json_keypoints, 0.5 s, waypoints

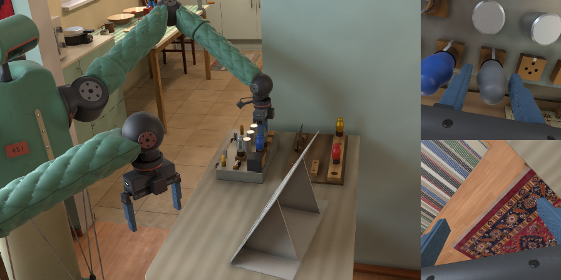R 797 68 330, 0 0 -100, 0 100 0, 110. L 347 826 112, 0 1 -100, -52 85 1, 46. Base. Camera 1647 -378 972, -73 53 -44, 62 78 -8
{"right": {"points": [797.2, 68.3, 449.6, 797.0, 3.0, 329.8, 797.0, 133.0, 329.4]}, "left": {"points": [347.2, 825.4, 231.9, 329.7, 854.7, 112.2, 364.6, 798.1, 111.7]}, "base": [0.0, 0.0, 0.000]}

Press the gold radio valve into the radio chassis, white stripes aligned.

{"right": {"points": [797.1, 68.2, 449.7, 797.0, 3.0, 329.7, 797.0, 133.0, 329.6]}, "left": {"points": [351.9, 847.3, 321.9, 334.0, 877.0, 202.2, 369.3, 819.6, 201.7]}, "base": [0.1, 0.0, -0.001]}
